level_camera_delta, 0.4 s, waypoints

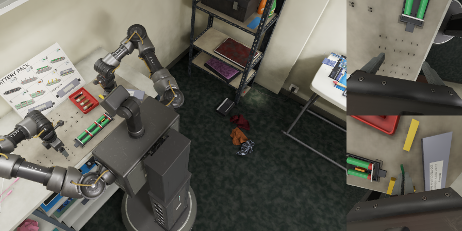R -362 1252 921, 0 100 0, 13 0 99, 5. L -592 1217 588, 0 100 0, 77 0 -63, 100. Base. Camera 2172, 0 84 54, 100 0 0

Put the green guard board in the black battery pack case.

R478478460500473500495 L500500500500500500500 B500500500
